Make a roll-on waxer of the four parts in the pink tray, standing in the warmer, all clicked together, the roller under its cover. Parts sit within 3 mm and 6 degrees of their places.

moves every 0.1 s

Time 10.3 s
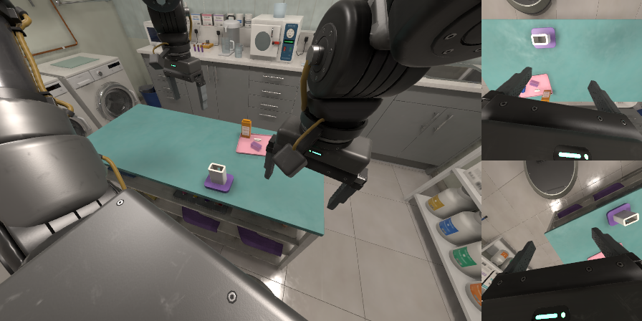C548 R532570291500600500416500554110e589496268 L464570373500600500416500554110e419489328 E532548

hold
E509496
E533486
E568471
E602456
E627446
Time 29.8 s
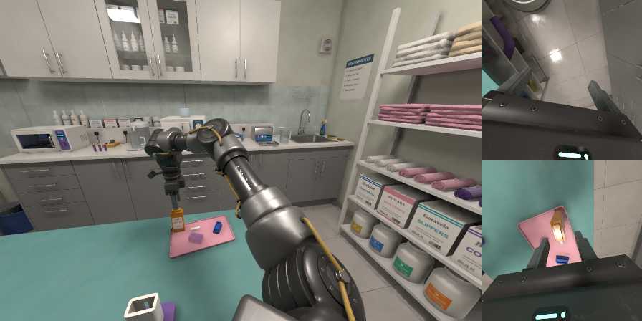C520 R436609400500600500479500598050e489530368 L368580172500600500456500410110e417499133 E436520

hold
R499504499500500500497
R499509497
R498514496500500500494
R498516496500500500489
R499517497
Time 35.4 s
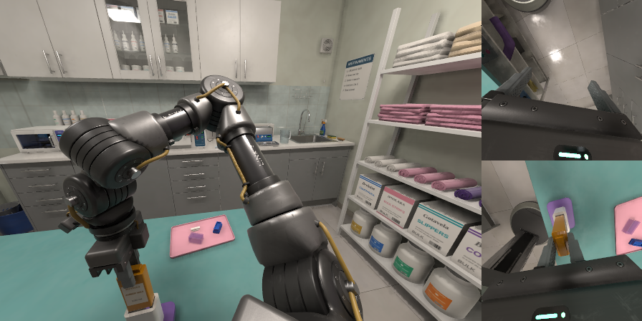C520 R447593312500600500478500598023e492505352 L368580172500600500456500410110e417499133 E436520

R499502499
R500502500
R500501500
hold
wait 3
R500500500
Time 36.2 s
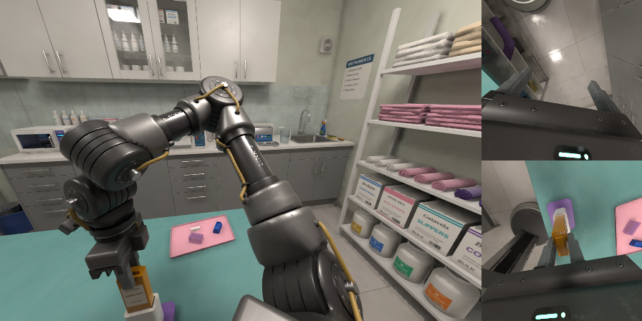C520 R446593312500600500478500598023e492506352 L368580172500600500456500410110e417499133 E436520

R500501500
R500503500
R500504500
R500504500
R500505500
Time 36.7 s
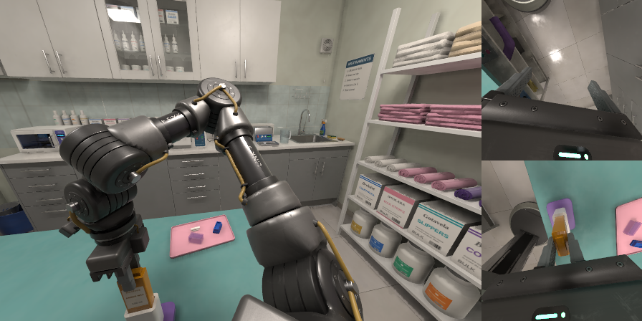C520 R446595312500600500478500598023e491506352 L368580172500600500456500410110e417499133 E436520

R500506500
R500506500
R500505500
R500505500
R500506500
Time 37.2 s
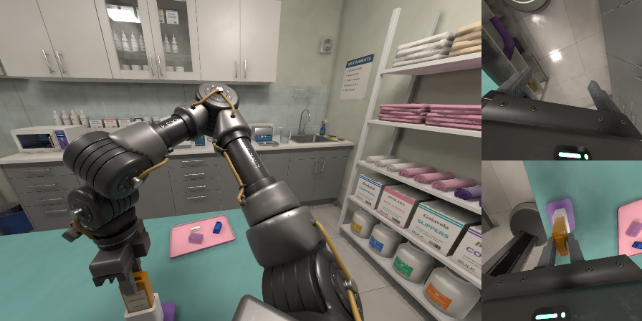C520 R446598312500600500478500598023e490508353 L368580172500600500456500410110e417499133 E436520

R500506500
R500506500
R500506499
R500506499
R500506499
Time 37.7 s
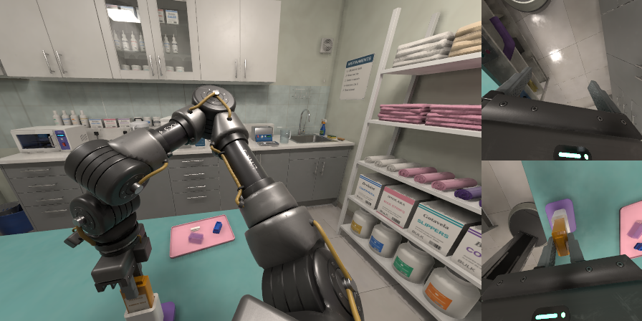C520 R446602312500600500478500598023e488510354 L368580172500600500456500410110e417499133 E436520

R500505500
R500505500e498501499
R500506500
R500506499
R500506499
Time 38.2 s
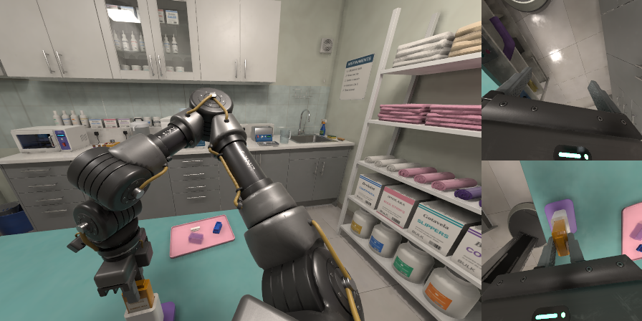C520 R446605312500600500478500598023e486511354 L368580172500600500456500410110e417500133 E436520

R500506499
R500506500
R500505500
R500505500
R500506500
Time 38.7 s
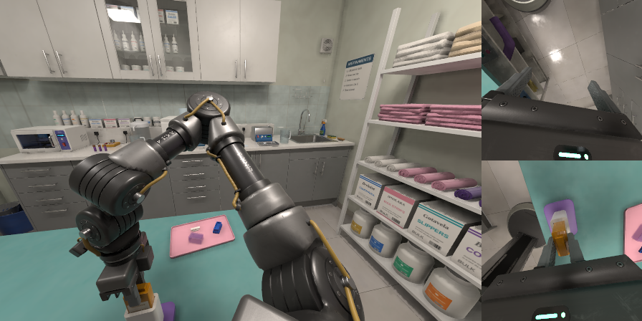C520 R446608312500600500478500598023e485513355 L368580172500600500456500410110e417500133 E436520

R500506500
R500506500
R500506499
R500506499
R500506500
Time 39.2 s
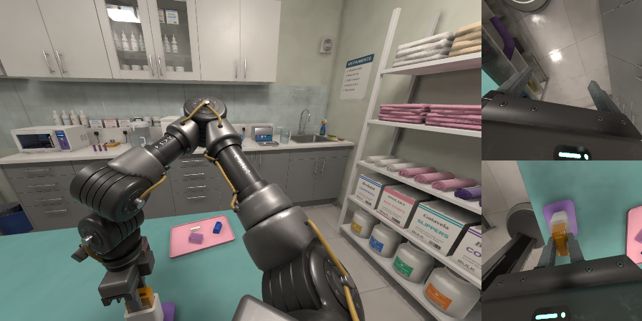C520 R446611312500600500478500598023e483515355 L368580172500600500456500410110e417500133 E436520

R500506500
R500506500
R500505500
R500505500
R500500500
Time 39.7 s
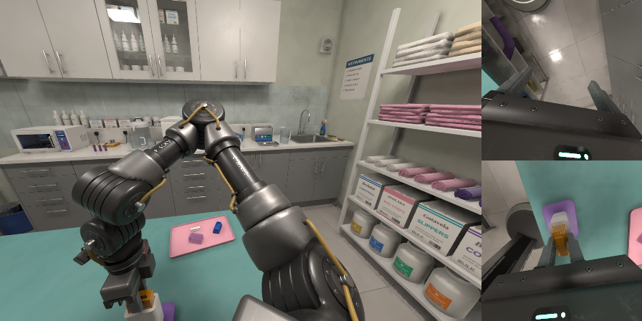C520 R446613312500600500478500598023e482517355 L367580172500600500456500410110e417500133 E436520

hold
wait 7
R500501500
hold
R500502500
R500503500
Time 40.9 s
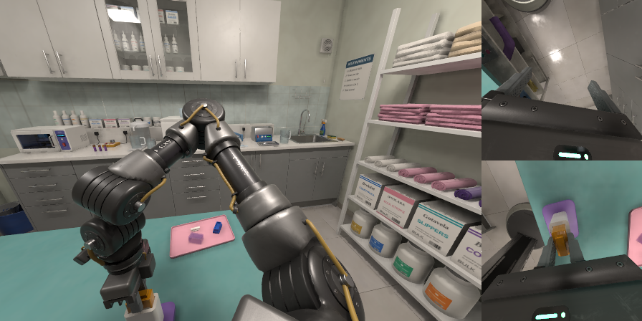C520 R446613312500600500478500598023e482517356 L368580173500600500456500410110e417500133 E436520

R500504500
hold
R500505500
R500506500
R500507500
R500508501
R500509501
R499500501
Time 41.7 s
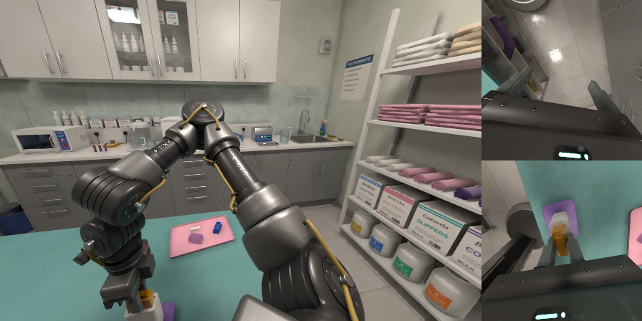C520 R446613312500600500478500598023e481517356 L367580173500600500456500410110e417500134 E436520

hold
hold
hold
hold
hold
R499501500500500500517
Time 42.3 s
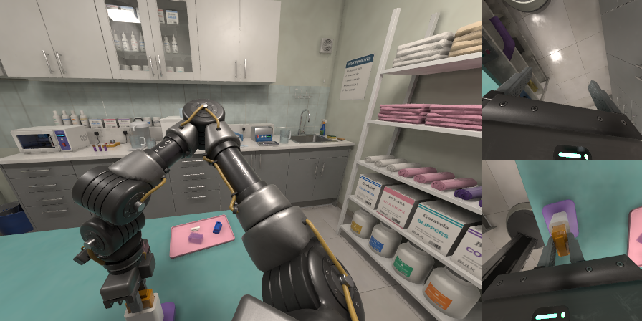C520 R446613312500600500478500598023e482517356 L367580172500600500456500410110e417499133 E436520

R498501499
hold
hold
hold
hold
R501498500
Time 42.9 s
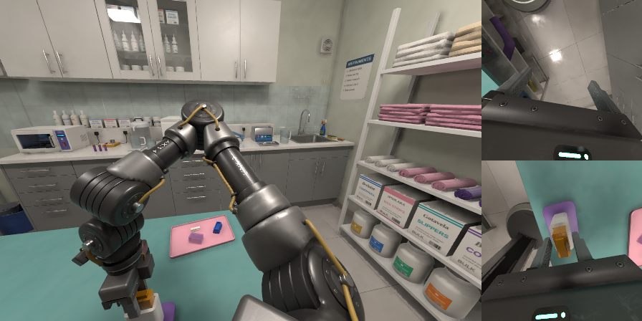C520 R446613312500600500478500598040e481517355 L368580172500600500456500410110e417500133 E436520

R500496500
R500492500
R500489500
R501485500
R500483500
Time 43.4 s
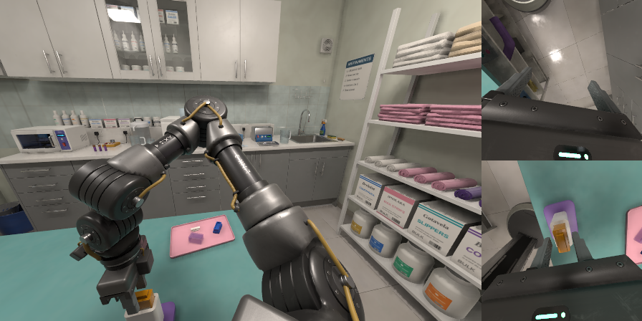C520 R446609312500600500478500598040e484515355 L368580172500600500456500410110e417500133 E436520

R500483500
R500485501500502500500
R501488506500507500500
R503492513500513500500
R506495522500516500500
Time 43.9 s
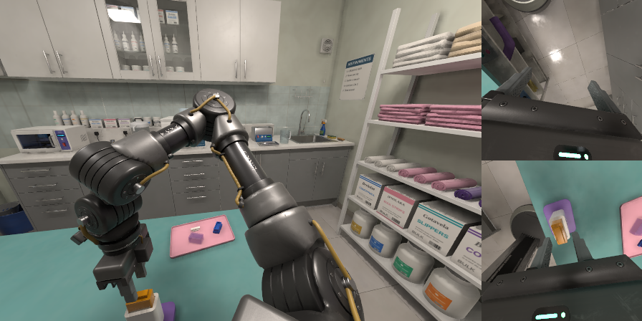C520 R446602313500600500484500599040e489512356 L368580173500600500456500410110e417500133 E436520

R509496530500517500500e524501514
R510496535500517500500
R510497535500517500503
R510498534501517500500
R509500532501517500500
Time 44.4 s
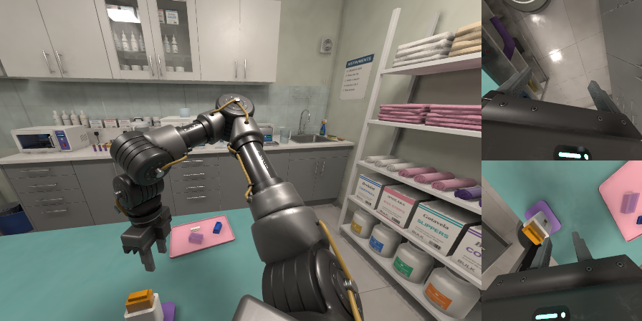C520 R451601330499600500516500599043e501514363 L368580172500600500456500410110e417500133 E436520

R510502530500517500500
R510503529500517500500
R511504528500517500500e518507509
R511505528501517500500
R511507527501517500500
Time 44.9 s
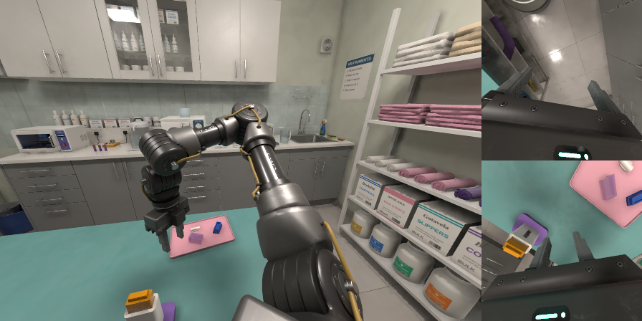C520 R456602344499600500544501590043e511519369 L368580172500600500456500410110e417500133 E436520

R511508526500516499500
R511509526500516499500
R511510526500517500500
R512511526501517500500
R512511526500517500500
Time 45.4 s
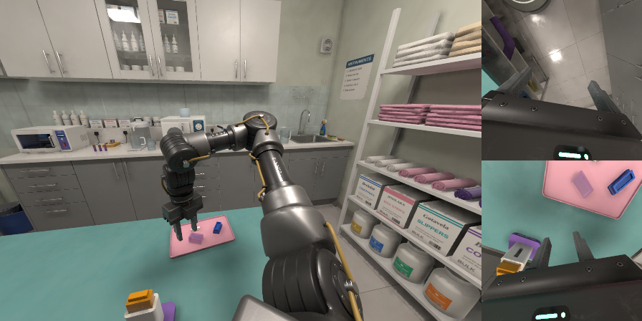C520 R461607357500600500568500574043e519525374 L368580172500600500456500410110e417500133 E436520

R512512526500517500500
R511513526500517500500e515511506
R511514526501517500500
R510513526501517500503
R511513525501517500500
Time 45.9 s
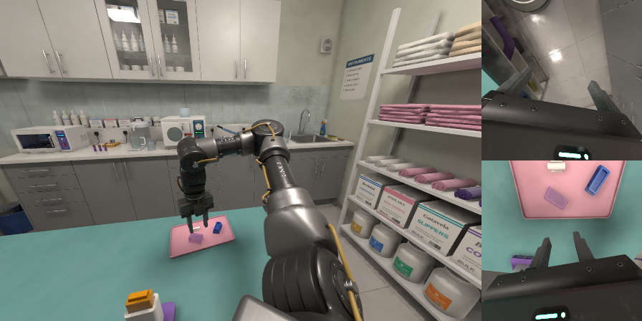C520 R466613369500600500585500553043e526532378 L368580172500600500456500410110e417500133 E436520

R511514525500517500500
R510514525500516500500
R510513526500517500500
R509513526501517500500
R509513525501517500500
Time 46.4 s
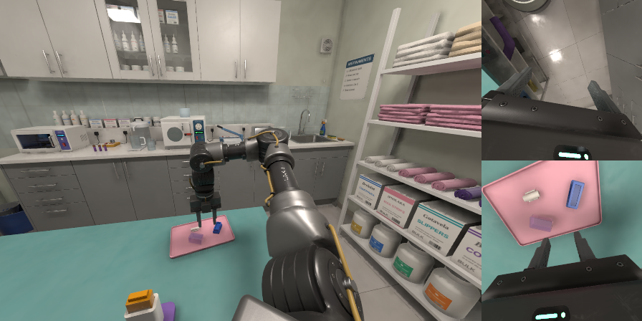C520 R471619382500600500596500527046e531539380 L368580172500600500456500410110e417500133 E436520

R509514524500516500500
R508514524500516500500e504508502
R507514522500515500500e502505501
R506513519501514500500
R506511516501512500500
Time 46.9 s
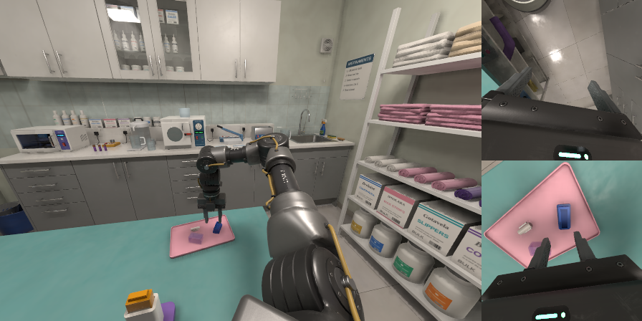C520 R475626393500600500600500500046e533542381 L368580172500600500456500410110e417500133 E436520

R505510514500510500500
R503508511500508500500
R502506508500506500500
R502504505501504500500
R501502503
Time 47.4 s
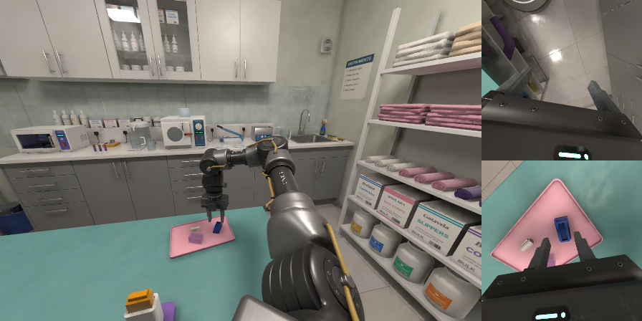C520 R477631399500600500599500484046e533545382 L368580172500600500456500410110e417499133 E436520

R501501502500501500500
R500500501
hold
hold
hold
R501502499500500500497
